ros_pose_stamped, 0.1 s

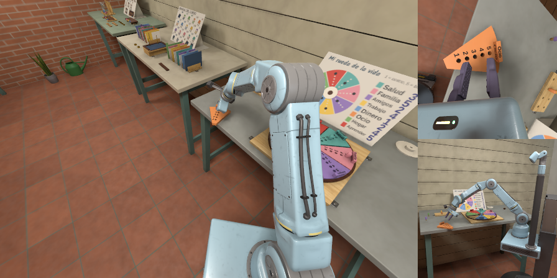R 694 254 948, 43 39 -81, 90 -11 43, 28. Base. Camera 17 197 1448, 64 11 -76, 16 -99 0
pose: {position: {x: 0.6937, y: 0.2540, z: 0.9481}, orientation: {x: 0.679, y: 0.668, z: 0.305, w: 0.015}}
gripper: {position: 0.0283}
base: {forward: 0.0000, left: 0.0000, turn_left: 0.000}

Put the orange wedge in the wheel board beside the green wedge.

pose: {position: {x: 0.6748, y: 0.2542, z: 0.9450}, orientation: {x: 0.649, y: 0.665, z: 0.362, w: 0.076}}
base: {forward: 0.0000, left: 0.0001, turn_left: 0.000}
